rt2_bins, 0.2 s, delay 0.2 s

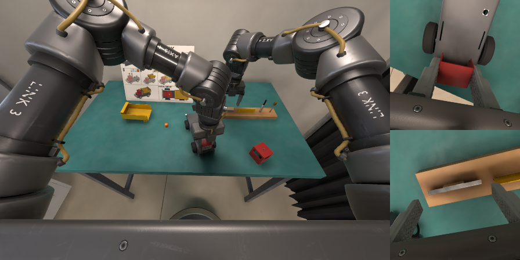R 658 -169 82, 1 0 -100, -3 -100 0, 101. L 415 -43 77, 1 1 -100, 27 -96 0, 42. Base. Head 0 52. Camera 126 0 534, 62 0 -79, 0 -100 0

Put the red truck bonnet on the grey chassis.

0 128 128 128 128 128 128 22 128 128 127 128 128 128 179 128 128 128 128 128
